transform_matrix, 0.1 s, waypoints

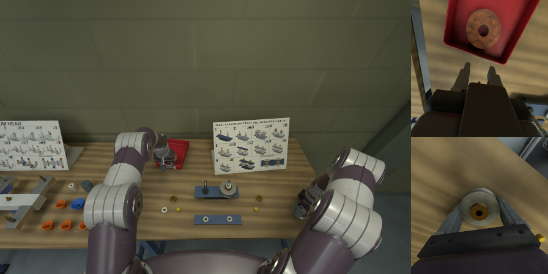R 367 -464 21, 0 0 -100, -64 76 0, 78. L 594 199 76, 17 -1 -99, -2 -100 0, 42. Base. Camera 26 -2 835, 72 -1 -70, -1 -100 0
right matrix: -0.765 -0.644 0.001 0.367 -0.644 0.765 -0.004 -0.464 0.002 -0.004 -1.000 0.021; gripper: 0.078
left matrix: 0.985 -0.022 0.169 0.594 -0.021 -1.000 -0.007 0.199 0.169 0.004 -0.986 0.076; gripper: 0.042
base: 0.000 0.000 0.000

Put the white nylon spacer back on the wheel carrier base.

right matrix: -0.767 -0.642 0.007 0.368 -0.642 0.767 0.001 -0.465 -0.006 -0.003 -1.000 0.022; gripper: 0.068
left matrix: 0.994 -0.019 0.108 0.538 -0.019 -1.000 -0.006 0.197 0.108 0.004 -0.994 0.069
base: 0.000 0.001 -0.001
